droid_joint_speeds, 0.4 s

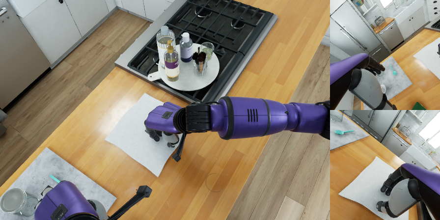R joints 55 24 -52 77 29 -71 41, 962 -247 30, 0 0 -100, 100 -2 0, 38, tips 26 50 218, 37 114 220, 7 114 219, -22 115 213, -48 119 191. L joints 65 12 -39 88 26 -102 38, 907 142 312, 0 0 -100, -100 0 0, 168, tips 26 18 216, 37 -182 218, 7 -183 219, -22 -184 213, -49 -181 180. Torso joints 605. Camera 615 91 1060, 35 -38 -85, -82 -57 -9

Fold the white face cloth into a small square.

[-0.01, 0.00, 0.00, -0.01, 0.00, 0.01, 0.00, 0.78, 0.000, 0.000, 0.000, 0.000, 0.000, 0.000, 0.000, 0.000, 0.000, 0.000, 0.000, 0.000, 0.000, 0.000, 0.000, 0.00, 0.00, 0.00, 0.00, 0.00, 0.00, 0.00, 0.00, 0.000, 0.000, 0.000, 0.000, 0.000, 0.000, 0.000, 0.000, 0.000, 0.000, 0.000, 0.000, 0.000, 0.000, 0.000, 0.000]
